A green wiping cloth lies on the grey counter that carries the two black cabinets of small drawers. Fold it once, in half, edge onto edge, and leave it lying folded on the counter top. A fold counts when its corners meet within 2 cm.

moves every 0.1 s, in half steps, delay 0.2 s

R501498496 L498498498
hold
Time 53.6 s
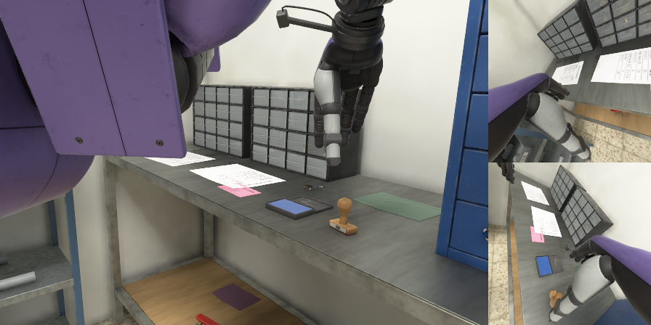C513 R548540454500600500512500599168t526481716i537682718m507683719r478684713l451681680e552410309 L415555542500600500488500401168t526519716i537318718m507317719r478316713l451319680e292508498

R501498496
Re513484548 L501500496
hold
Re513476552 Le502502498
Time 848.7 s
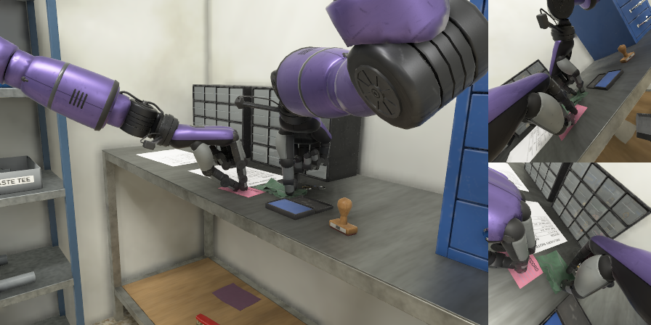C513 R537580514500600501537499593008t527560717i527611719m511576628r483571614l463568603e549499357 L497580515545588512414547479000t523425712i538411720m505423616r482428603l462429593e334478459

Lt501499500i496503499m500499495r500499496l500499496
L500494498t501508503i494493503m500499495r500499496l500499497
Lt500514504i493489504m500499495r500499496l499499497
Lm499500500r501499500l500500501
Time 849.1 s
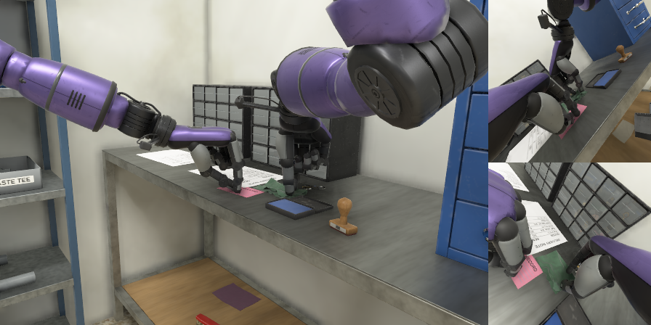C513 R537580514500600501537499593008t527560717i527611719m511576628r483571614l463568603e549499357 L496581515546588511414547479000t522423711i543420716m505422612r483426599l461427590e334479458

Lm499501505r501501504l501502504
Lt502503501i501507498m499502508r501502507l502502506
Lt502494498i502515494m500502505r500501504l501501503
Lt503490497i503518493m500501500r500499499l500500499
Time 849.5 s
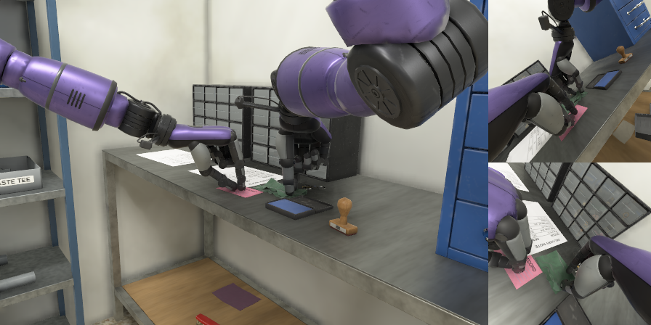C513 R537580514500600501537499593008t527560717i527611719m511576628r483571614l463568603e549499357 L496580515546588511414547479000t522428712i537409720m504421611r483426599l461427590e334478459

Lt502491497i500514494m500500497r500499496l500499497
Lt502497499i497506498m500500495r500499496l500498496
Lt501505502i494495502m500499495r500499496l500498496
Lt501512504i494490503m500499495r500499496l500498497
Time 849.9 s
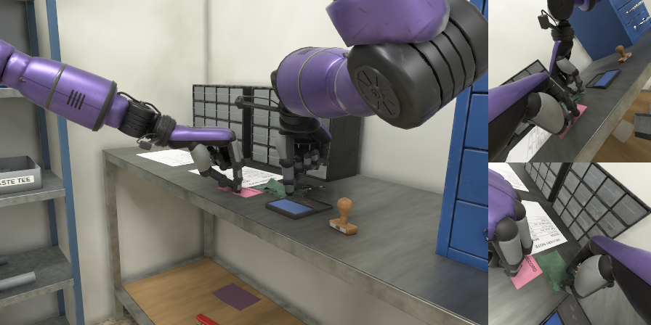C513 R537580514500600501537499593008t527560717i527611719m511576628r483571614l463568603e549499357 L496581515546588511414547479000t522423710i543421716m504422613r483426601l461428591e334478459

Lt501514504i496490503m500499498r500498498l500500499
Lm500501504r500500503l501502503
Lm499502507r500502506l501503506
Lt502508504i499501500m499502507r500502506l501502506
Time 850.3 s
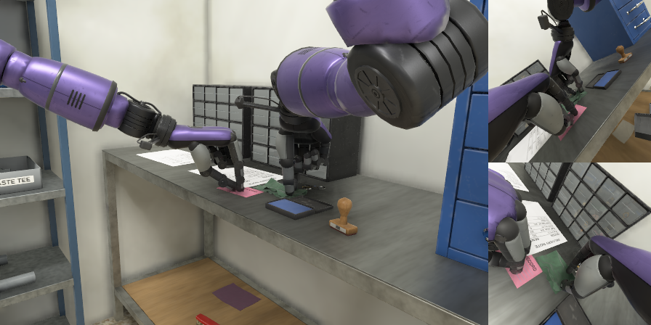C513 R537580514500600501537499593008t527560717i527611719m511576628r483571614l463568603e549499357 L496580515546588511414547479000t521427711i536409720m505421608r483424596l460426588e334478459

Lt503502502i499507497m499501506r500502505l501501505
Lt504493500i499516494m500501502r500500502l501500502
Lt504489497i501519492m500500498r500499498l501499498
L500500498m500499495r500499496l500499496
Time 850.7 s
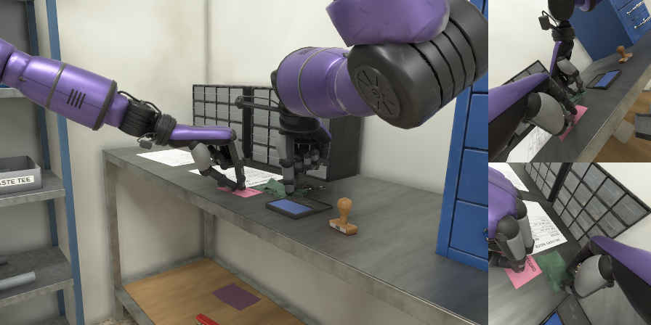C513 R537580514500600501537499593008t527560717i527611719m511576628r483571614l463568603e549499357 L496580515546588511414547479000t522427712i535410720m504423616r483427604l461429594e334478459

L500494498t503492497m498500496
L500488498t502499499i496508496m498501501r501501502l500501502
L500484500t501510503i495494501m498502508l500501503
L500478500t501514503i495482503m499502511r501503511l500501507
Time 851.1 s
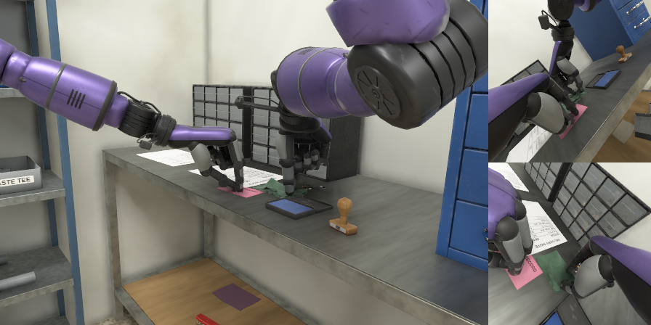C513 R537580514500600501537499593008t527560717i527611719m511576628r483571614l463568603e549499357 L496580515546588511414547479000t523424712i541415718m504422613r483427601l461428592e333478459

L500474500t501516503i497481503m499502510l500501505
L501472504500496500500t500513502i498483502m499501507r500501508
L504472513500492500500t501506502i499489501m499500503l501500503
L507474523500488500500i500493501m498500503l501500503
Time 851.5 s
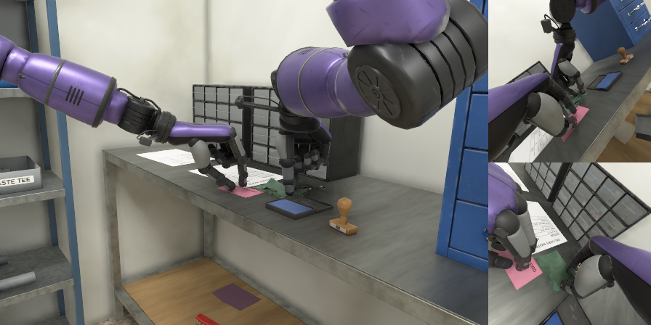C513 R537580514500600501537499593008t527560717i527611719m511576628r483571614l463568603e549499357 L496577515546588512414547479000t523439715i535401720m503424624r484430612l461430598e332476462

L511476536502486498500t502499501i501495501m498501502l501500503
L512480542502484498500i501496501m498501502l501501502
L510486544502482498500
L512486544502480498500t501499500i500497500l501501501
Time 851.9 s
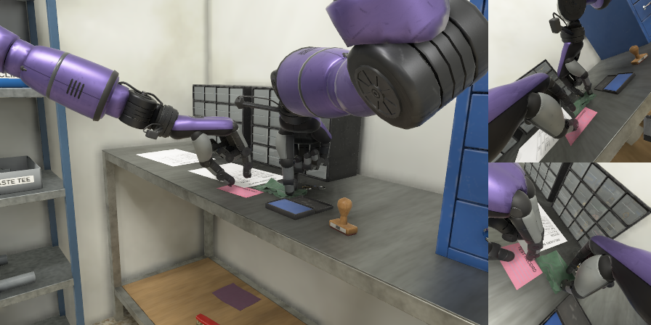C513 R537580514500600501537499593008t527560717i527611719m511576628r483571614l463568603e549499357 L498573522545588516417548471010t524444717i536394721m503423630r483429616l462430602e334471464

L512490542504480499500l501501501
L512494542505480497500
L511500538505482497500i500497500r499500500
L504502531506482497500i500498500
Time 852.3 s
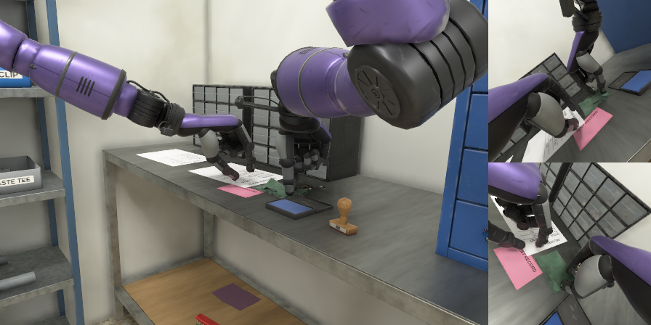C513 R537580514500600501537499593008t527560717i527611719m511576628r483571614l463568603e549499357 L500572531544587521422549461009t525444717i537394721m503423630r483429616l463431604e339471462

L501502518506484497500t501499500
L497502506507488495500
L493504495505490497500
Lt500500501
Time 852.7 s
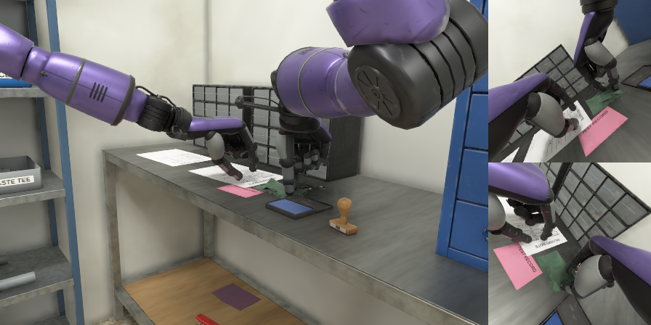C513 R537580514500600501537499593008t527560717i527611719m511576628r483571614l463568603e549499357 L502575540542586527428550453009t526443717i537394720m502423631r482429616l463432604e350479450

L491484489i498499500m500501499
Li497499500m502501499
Li496499500m503501500
hold
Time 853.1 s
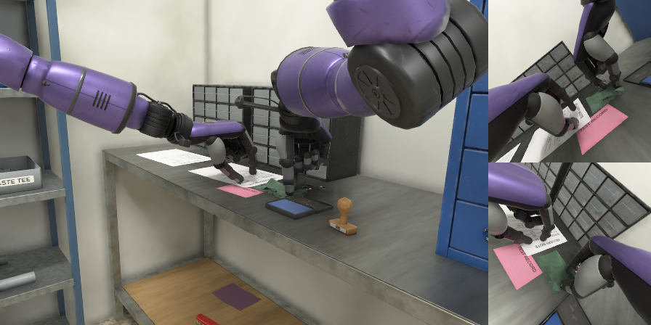C513 R537580514500600501537499593008t527560717i527611719m511576628r483571614l463568603e549499357 L502577541542586529429551451007t526441717i537394720m503423630r482429616l463432604e351481447

L493486493t500503501i497500500m502500500
L491488493
Li498501500m501500500
Lt500505501m501500500
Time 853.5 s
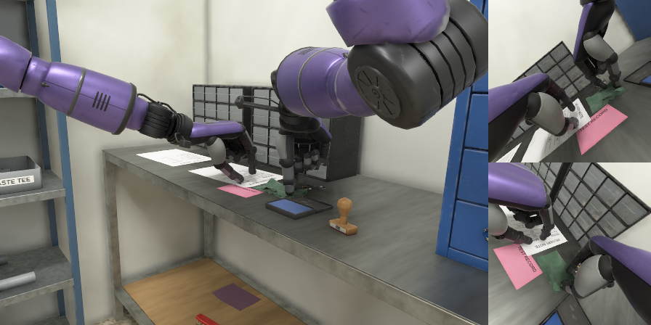C513 R537580514500600501537499593008t527560717i527611719m511576628r483571614l463568603e549499357 L502577540542586529430552451006t526441717i533392720m506424630r482430616l463432604e351482446

L493484493t501506501i499501500
Li499501500
Lt501507501m501500500
hold
L491482489t500507502i498500500
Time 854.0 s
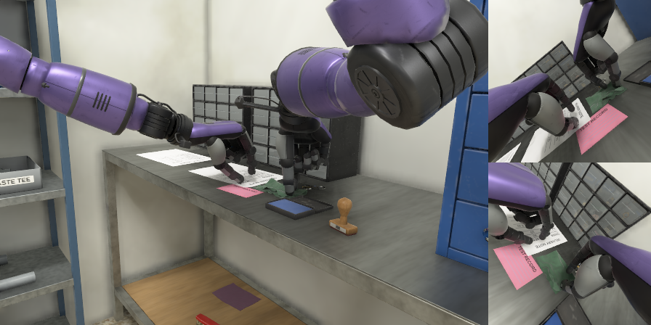C513 R537580514500600501537499593008t527560717i527611719m511576628r483571614l463568603e549499357 L502578541542586530430552451005t526440717i531394720m508424630r482430616l463432604e351482446

L490484486t500507502m501499500
L488484486
L488488486i498500499
L488488484t500506501m501500500
